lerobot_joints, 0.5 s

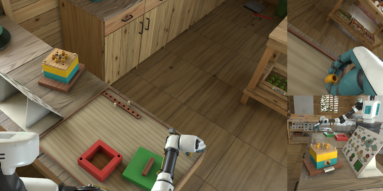R joints 20 42 68 20 -60 30, 488 -613 50, 0 -1 -100, 76 -65 0, 18, tips 15 27 125, 24 59 125, 7 61 125, -10 41 66, -21 39 59. Torso joints 459. Base. Camera -333 -266 1288, 69 -6 -72, 1 -100 10
{"j1.pos": 20.2, "j2.pos": 41.6, "j3.pos": 68.0, "j4.pos": 20.4, "j5.pos": -60.2, "j6.pos": 30.2, "grip.pos": 19, "thumb_x.pos": 14.9, "thumb_y.pos": 26.9, "thumb_z.pos": 124.6, "index_x.pos": 23.8, "index_y.pos": 58.8, "index_z.pos": 125.5, "middle_x.pos": 6.7, "middle_y.pos": 61.4, "middle_z.pos": 125.0, "ring_x.pos": -9.9, "ring_y.pos": 40.5, "ring_z.pos": 65.7, "little_x.pos": -21.1, "little_y.pos": 39.4, "little_z.pos": 59.3, "t1.pos": 458.7, "forward.pos": 0.0, "left.pos": 0.0, "turn_left.pos": 0.0}

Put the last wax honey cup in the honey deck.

{"j1.pos": 23.8, "j2.pos": 47.3, "j3.pos": 76.6, "j4.pos": 26.3, "j5.pos": -71.4, "j6.pos": 28.6, "grip.pos": 1, "thumb_x.pos": 15.8, "thumb_y.pos": 35.1, "thumb_z.pos": 122.6, "index_x.pos": 23.0, "index_y.pos": 55.5, "index_z.pos": 124.5, "middle_x.pos": 5.7, "middle_y.pos": 58.8, "middle_z.pos": 123.9, "ring_x.pos": -9.9, "ring_y.pos": 40.5, "ring_z.pos": 63.2, "little_x.pos": -21.1, "little_y.pos": 39.4, "little_z.pos": 56.3, "t1.pos": 458.7, "forward.pos": 0.1, "left.pos": 0.1, "turn_left.pos": 0.0}
